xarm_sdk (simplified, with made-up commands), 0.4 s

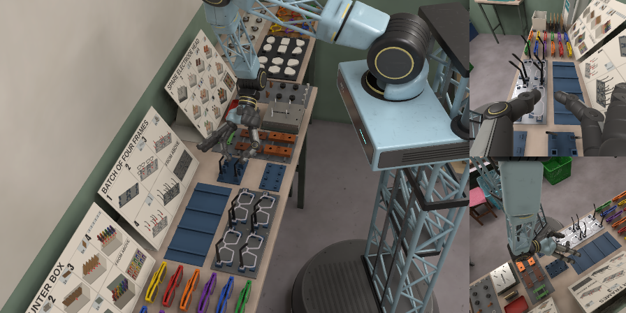R 482 -167 195, 32 76 -57, 92 -39 0, 24, tips 0 -25 176, 30 122 159, 0 23 178, -30 125 157. Camera 528 1028 1390, -2 -71 -71, -99 10 -7
arm.set_servo_cartesian([482.0, -167.1, 195.0, 179.8, -55.1, 67.3])
arm.set_gripper_position(136)
arm.move_thumb(0.0, -24.9, 175.6)
arm.move_index(30.3, 122.2, 159.3)
arm.move_middle(0.0, 22.7, 178.0)
arm.move_ring(-30.3, 124.6, 156.9)

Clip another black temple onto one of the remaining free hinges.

arm.set_servo_cartesian([470.1, -254.5, 179.4, 180.1, -55.3, 67.3])
arm.set_gripper_position(134)
arm.move_thumb(0.0, -24.7, 175.5)
arm.move_index(30.3, 124.9, 156.7)
arm.move_middle(0.0, 23.0, 178.0)
arm.move_ring(-30.3, 124.6, 157.5)
